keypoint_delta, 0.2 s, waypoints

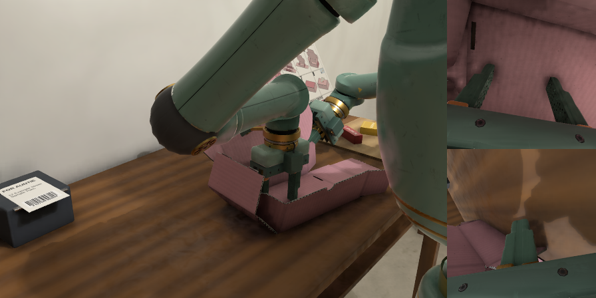R 187 440 1048, -63 62 -48, 49 79 38, 0. L 107 448 819, 0 100 0, 80 0 60, 69. Base. Camera 463, 0 38 92, 100 0 0

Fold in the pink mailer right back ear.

R504501499499497498504504501 L500511500503501501496500496 B500500500
